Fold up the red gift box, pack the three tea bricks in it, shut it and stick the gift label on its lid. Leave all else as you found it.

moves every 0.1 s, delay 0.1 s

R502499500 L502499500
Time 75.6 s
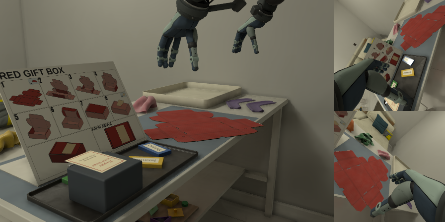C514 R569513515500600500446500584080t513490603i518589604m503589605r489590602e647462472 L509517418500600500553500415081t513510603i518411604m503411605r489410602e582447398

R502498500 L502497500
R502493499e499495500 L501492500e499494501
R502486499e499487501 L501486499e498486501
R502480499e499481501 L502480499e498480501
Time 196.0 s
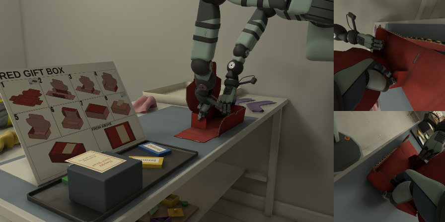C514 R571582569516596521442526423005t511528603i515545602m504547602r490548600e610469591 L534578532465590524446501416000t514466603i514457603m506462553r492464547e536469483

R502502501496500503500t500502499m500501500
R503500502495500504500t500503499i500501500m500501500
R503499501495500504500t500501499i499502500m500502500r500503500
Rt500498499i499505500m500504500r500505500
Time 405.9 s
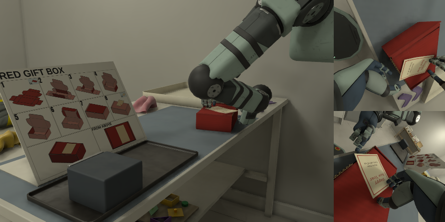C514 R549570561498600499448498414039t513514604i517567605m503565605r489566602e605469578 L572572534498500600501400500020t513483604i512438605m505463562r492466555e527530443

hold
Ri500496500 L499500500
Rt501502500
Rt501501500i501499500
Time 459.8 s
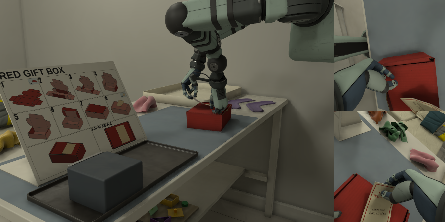C514 R529562563526586455417544536007t513530604i520551605m505549604r492535551e598473571 L546570537490561579465424555000t512471604i514453605m505463563r492466556e512490469

Rt500501500i500499500m500499500 Li497480502
Rt500501500 Li497479502
Ri500499500m500499500 Li497479502
Rt500501500 Li497478503
R503496500500500499500i500499500m500499500 Li497478503
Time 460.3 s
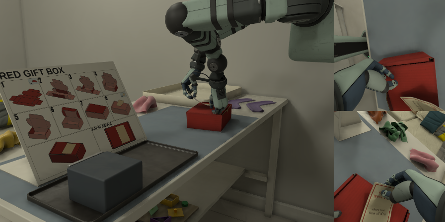C514 R529562563526586455417544536005t513531604i520550605m505548604r492535551e598473571 L546570537490561579465424555001t512471604i514453604m505463563r492466556e512490469

R505493500500500498500t500501500 Li497477503
R506491500500500497500i500499500m500499500
R507490500500500497500t500501500 Li497477502
R508490499500500496500i500499500m500499500 Li497476502
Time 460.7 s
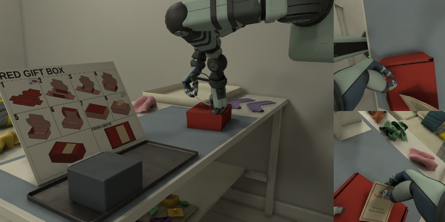C514 R531559563528585455419546536003t513532604i520549605m505547604r492535551e598470571 L546570538490561579466424555001t512471604i513452605m505463563r492466556e512490469

R508491499500500495500t500501500
R507491499500500495500i500499500m500499500 Li497475502
R507490499500500494500t500501500m500498500
R508489499500500493500
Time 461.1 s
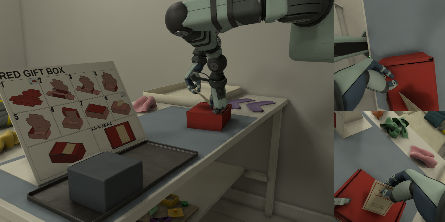C514 R534555563533583455422551536002t513533604i520548605m505546605r492535551e598467571 L546570538490561579466424555001t512471604i513452605m505463563r492466556e512490469

R507488499500500491500t500502500i500499500 Li497474502
R507487498500500490500
R506488498500500491500i500499500m500499500
R504492499i500498500 Li496473501
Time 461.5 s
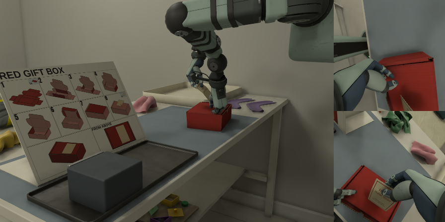C514 R537550562543578455429560536000t513534604i520547605m505545605r492535551e595464566 L546570538490561579466424555002t512471604i513452605m505463563r492466556e512490469

Rt500502499m500498499
hold
Li496473502
Rt500503499m500499500r500500499
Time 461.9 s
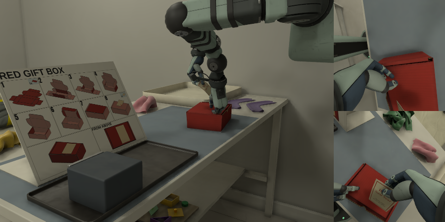C514 R538548562547576455431563536000t513534604i520546605m505544604r492535551e594463564 L546570538490561579466424555002t512471604i513451605m505463563r492466556e512490469

Li496472501
R502501500497500498500i499498499 Li497472501
R504501500491502496500m500498499
R505502501487504495500r500500499 Li497472501
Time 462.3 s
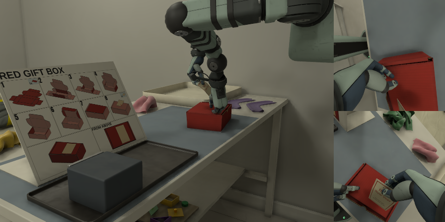C514 R538548562547575454432564535000t513535604i520546605m505544605r492535551e594463564 L546569538490561579466424555002t512471604i513451606m505463563r492466556e512490469

R506502502486504495500
R506503501486504494500t500504499 Li497472500
R507505500486504494500 Li497471500
R507508499489503494500
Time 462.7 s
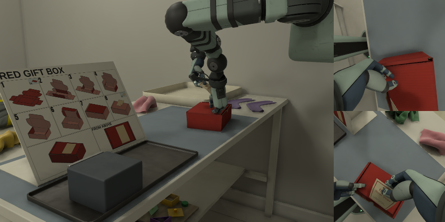C514 R540549562550561438439575525000t513534604i519546605m505544605r492535550e593470565 L546569538490561579466424555002t512471604i513451606m505463563r492466556e512490469

R507510498493501495500
R506509498m500498499r500500499
hold
hold
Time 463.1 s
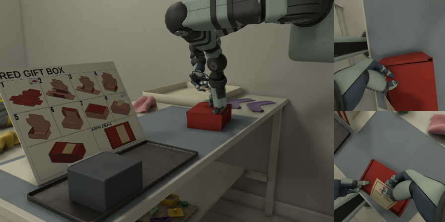C514 R542552561552550430445582517000t513535604i519546605m505544605r492535549e591477564 L546569538490561579466424555002t512471604i513450605m505463563r492466556e512490469

R501500499
Rt500504498r500501500 Li496471501
R500504501499499500500
R497510503498498501500
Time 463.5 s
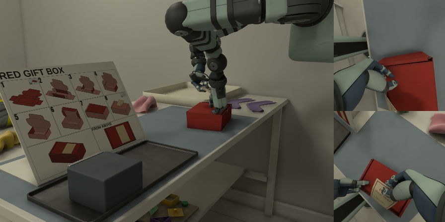C514 R543553561552550431445582518000t514535604i519546605m505544605r492535549e592477564 L546569538490561579466424555002t512471604i513450605m505463563r492466556e512490469

R496514503497497501500
R498513501
R499511500500499501500
R498509501501500502500
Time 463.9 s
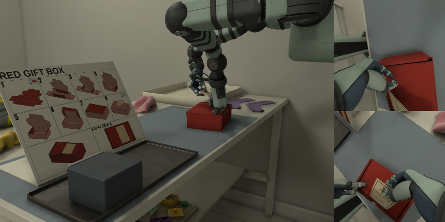C514 R541558562554548431444582513000t514535603i519546605m505544604r492536549e590486561 L546569538490561579466424555002t512471604i513450605m505463563r492466556e512490469

R497509501501501503500
R496510502502501505500 Li497471501
R497512502502500506500
R499512501503500508500 Li497472501
